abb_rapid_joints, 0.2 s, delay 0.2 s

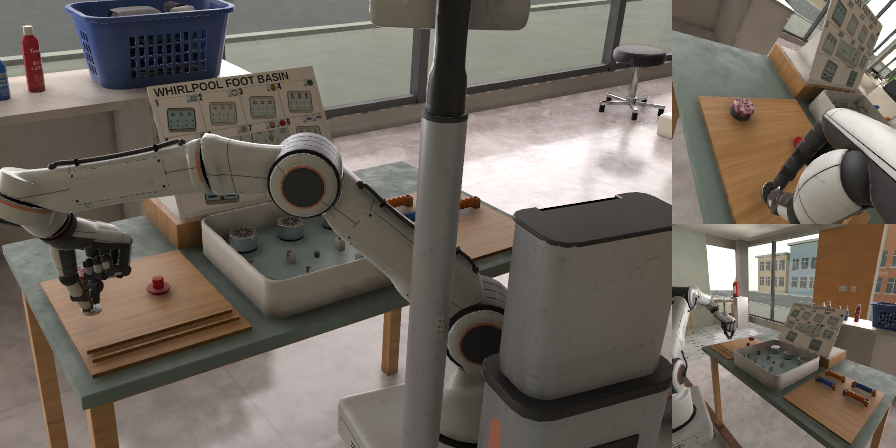R joints -67 42 60 -73 110 75, 452 548 62, 3 -2 -100, 77 -64 4, 0, tips 21 53 176, 23 77 178, 9 62 94, -14 58 83, -30 58 75. Torso joints 347. Base. Camera -795 582 754, 84 -34 -42, -36 -93 2
MoveAbsJ [-66.6,42.0,59.9,-72.9,110.4,74.5], vmax, fine, tool0;
g_MoveTo 0.0;
Set_thumb [21.4,53.1,175.9];
Set_index [23.3,77.0,177.9];
Set_middle [9.1,61.6,93.6];
Set_ring [-13.6,57.9,83.2];
Set_little [-30.2,58.2,75.2];
Set_torso [346.9];
Set_base [0.0,0.0,0.0];

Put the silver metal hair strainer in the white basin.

MoveAbsJ [-65.5,35.9,65.9,-72.8,109.6,73.8], vmax, fine, tool0;
Set_thumb [22.6,63.6,172.8];
Set_index [24.9,66.2,174.2];
Set_middle [9.1,62.8,89.5];
Set_ring [-14.2,60.4,79.5];
Set_little [-30.3,59.4,72.2];
